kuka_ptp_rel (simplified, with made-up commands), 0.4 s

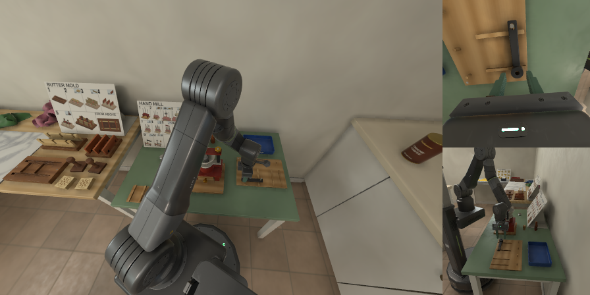R joints 96 54 92 0 34 -120, -55 -473 59, 0 0 -100, -41 91 0, 43. Torso joints 489. Base. Head -61 50. Camera -134 -70 775, 31 -56 -77, -88 -48 0

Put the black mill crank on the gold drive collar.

PTP_REL {A1 0.01, A2 3.27, A3 -0.53, A4 -0.14, A5 -2.51, A6 -0.32}
